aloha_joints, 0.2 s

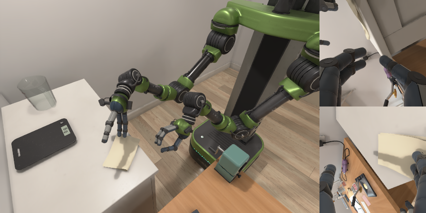R joints 0 50 82 -131 59 -34, 835 -90 883, 55 46 -70, -53 -45 -72, 126, tips 0 -75 146, 12 74 147, -12 74 146. L joints -32 28 108 -41 -103 -7, 694 7 804, 98 0 -18, -15 53 -83, 22, tips 0 20 146, 12 -19 147, -12 -19 146. Torso joints 258. Camera 931 300 1366, -45 -58 -68, -78 62 -1
[-0.556, 0.484, 1.887, -0.707, -1.792, -0.126, 0.18, 0.000, 0.020, 0.146, 0.012, -0.019, 0.147, -0.012, -0.019, 0.146, 0.004, 0.873, 1.434, -2.290, 1.025, -0.596, 1.00, 0.000, -0.075, 0.146, 0.012, 0.074, 0.147, -0.012, 0.074, 0.146, 0.258]

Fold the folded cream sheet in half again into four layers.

[-0.500, 0.390, 1.940, -0.476, -1.615, 0.196, 0.17, 0.000, 0.020, 0.146, 0.012, -0.019, 0.147, -0.012, -0.020, 0.146, -0.029, 0.803, 1.584, -2.641, 0.933, -0.339, 1.00, 0.000, -0.075, 0.146, 0.012, 0.075, 0.147, -0.012, 0.075, 0.146, 0.258]
